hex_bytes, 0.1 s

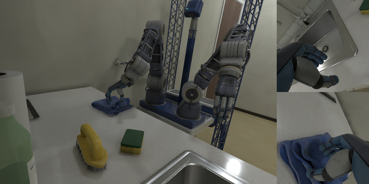R -95 291 745, 0 100 0, -97 0 25, 46, tips 12 10 104, 18 69 106, 3 69 105, -11 69 103. L 267 197 478, 0 100 0, 44 0 90, 40, tips 13 -13 105, 18 -66 105, 3 -66 105, -11 -66 102. Camera 1245, 2 30 95, 100 -7 0

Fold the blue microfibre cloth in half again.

8B779E7CB8008008006D8800800800800800800800800800800800800800800800800800800801800800800800800800800800800800800800
